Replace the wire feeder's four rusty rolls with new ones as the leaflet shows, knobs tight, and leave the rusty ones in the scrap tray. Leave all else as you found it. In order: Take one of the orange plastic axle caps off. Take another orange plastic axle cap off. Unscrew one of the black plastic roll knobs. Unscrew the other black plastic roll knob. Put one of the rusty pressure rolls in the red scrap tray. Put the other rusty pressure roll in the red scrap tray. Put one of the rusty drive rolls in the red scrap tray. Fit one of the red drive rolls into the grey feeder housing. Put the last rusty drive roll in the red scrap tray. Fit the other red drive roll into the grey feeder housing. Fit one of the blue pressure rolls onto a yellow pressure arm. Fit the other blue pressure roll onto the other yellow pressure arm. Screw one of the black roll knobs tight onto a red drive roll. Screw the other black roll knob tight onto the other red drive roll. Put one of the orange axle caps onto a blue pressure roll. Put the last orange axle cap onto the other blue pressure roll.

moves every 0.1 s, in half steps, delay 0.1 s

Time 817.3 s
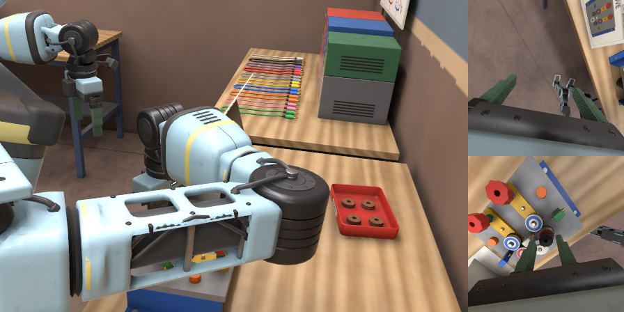C526 R472624430499600500440500420038e517570367 L414610510500600500562500422110e337561507

R500488528500404500500
R498492538499400502500
R497496544498398499500e481490536
R496500548500398500500e479488537
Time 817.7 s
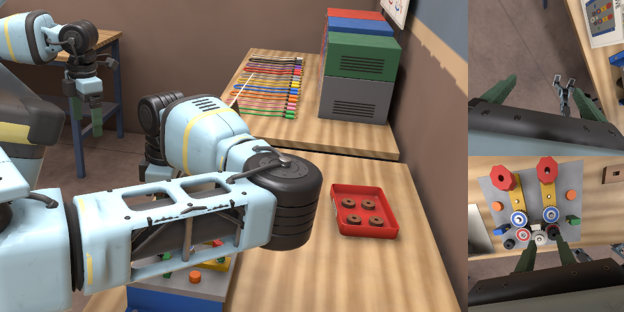C526 R472621435499600500502500400038e514568372 L414610510500600500562500422110e337561507

R496500548500400500500
R498498549500400500500
R498502549500400500500
R498502549500400500500
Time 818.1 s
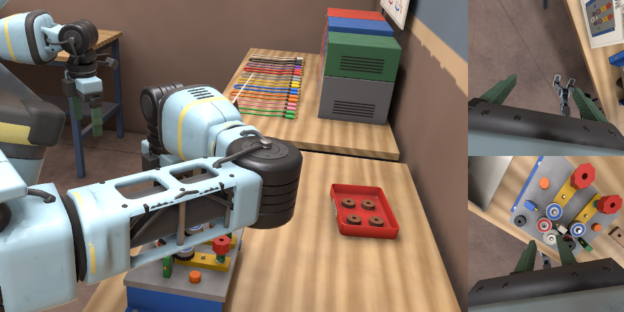C526 R471621446500600500571500429038e509566380 L414610510500600500562500422110e337561508

R497500546500398500500e474492533
R497498544500400500500e476490529
R498500538500400500500e477496525
R497500529500400500500e479500520
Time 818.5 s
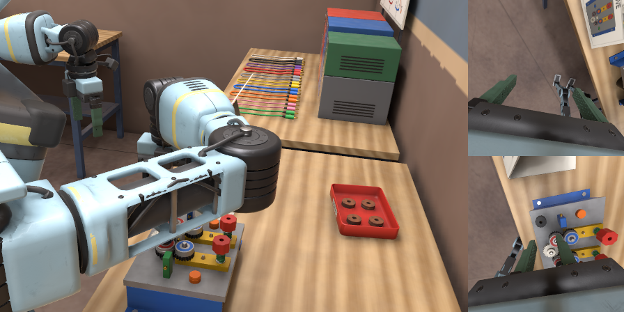C526 R471621456500600500600500497038e504566387 L414610510500600500562500422110e337562508

R498502521500400500500e486500514
R500502515500406500500e490498509
R500502506500442500500
R499498502500480500500
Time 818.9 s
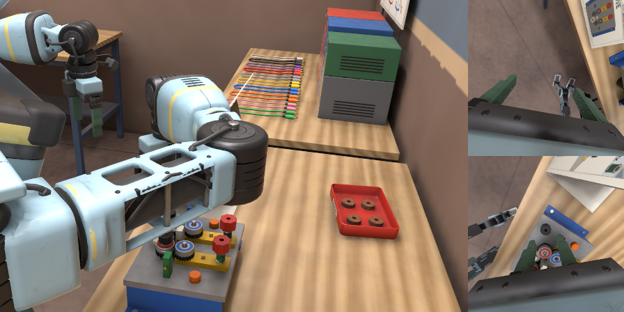C526 R470622461500600500576500565038e500566390 L414610510500600500562500422110e337561508

R500502500500496500500
hold
hold
R498538499502500501500
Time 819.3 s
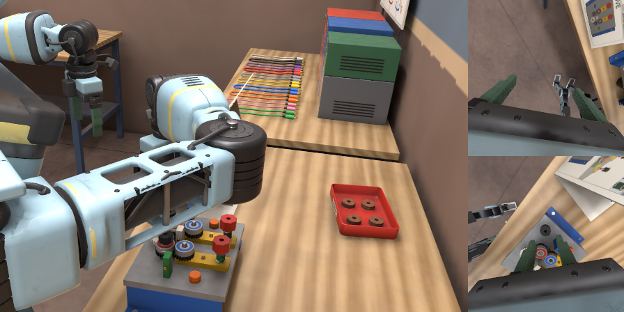C526 R470621461500600501570500572038e500565390 L414610510500600500562500422110e337561507

R497574501
R497570501
R499544502502500501500
R499524502
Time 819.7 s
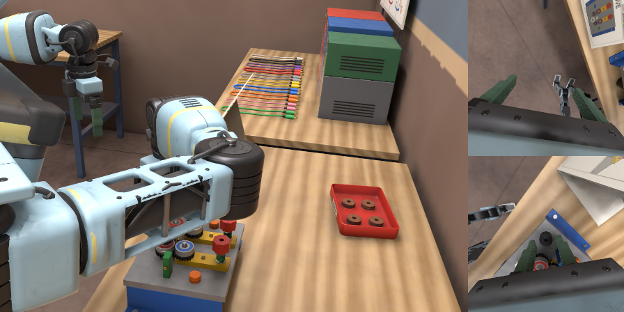C526 R470634462499600501569500572038e499572390 L414610510500600500562500422110e337561508

R500516500
hold
hold
R500500500
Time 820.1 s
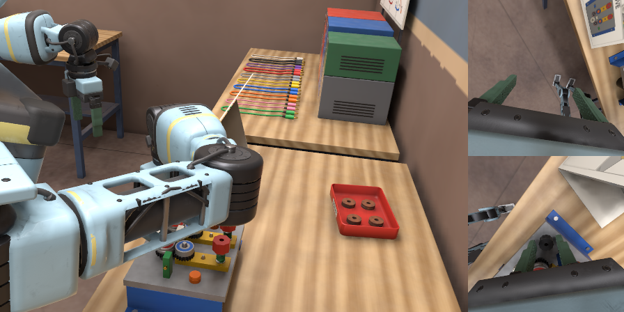C526 R470636462499600502570499572038e499574390 L414610510500600500562500422110e337561507

hold
R500500500500500500462
hold
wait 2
R500498500
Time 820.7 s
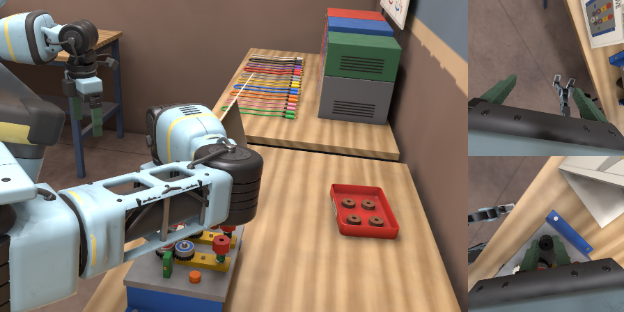C526 R470636462499600502570499572027e499574390 L414610510500600500562500422110e337561507

R500486500
R500472500
R501456498e506472500
R501446498500494500500e506464500
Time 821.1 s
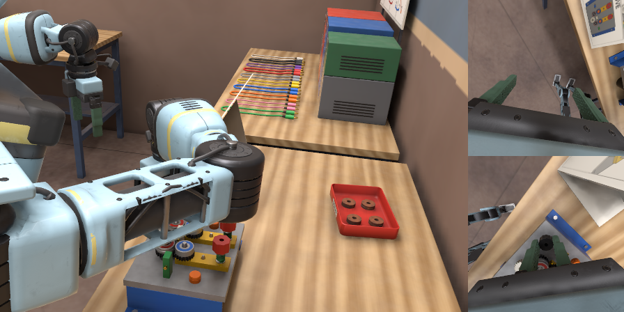C526 R470632462499600502570499572027e499573390 L414610510500600500562500422110e337561507

R501444498498460499500
R502448494498422499500
R510460476498404499500
R518474455500402500500e536482463
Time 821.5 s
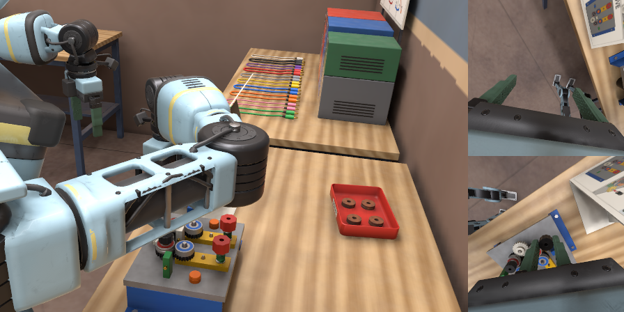C526 R470621460499600501537499593027e501566390 L414610510500600500562500422110e337561508

R520488445500402500500
R518496449498402499500
R513502462498400499500
R510502476500406500500e516498476
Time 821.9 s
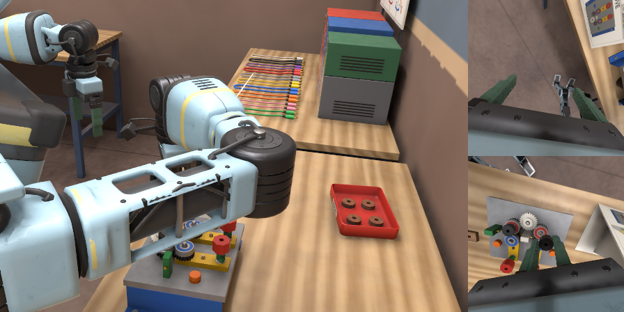C526 R474618449499600501464499593027e508564381 L414610510500600500562500422110e337562508

R504502489500442500500
R501500496
hold
hold
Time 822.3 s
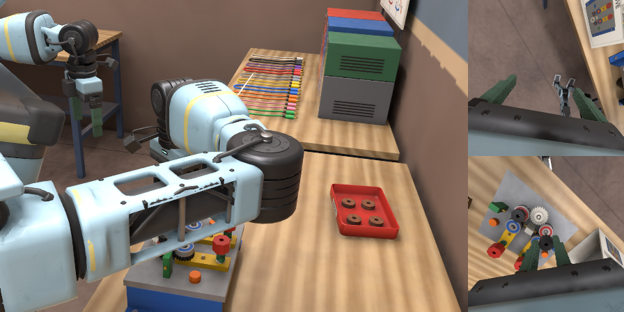C526 R475619447499600501434498575027e510564378 L414610510500600500562500422110e337561507

R498510499
R496520499498500499500
R498526499
R500524500
R500522500
